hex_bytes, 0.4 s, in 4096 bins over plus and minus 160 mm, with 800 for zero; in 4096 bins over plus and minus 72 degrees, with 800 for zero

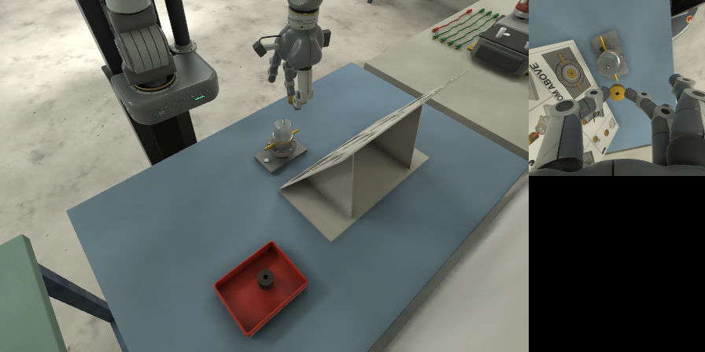R 78 440 582, 0 100 0, -27 0 96, 23, tips 0 -23 176, 30 95 176, 0 23 178, -30 97 176. Camera 631, 0 80 60, 100 -1 0

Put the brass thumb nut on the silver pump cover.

9587328788067FE6FFF21800800800800800800800800800800800800
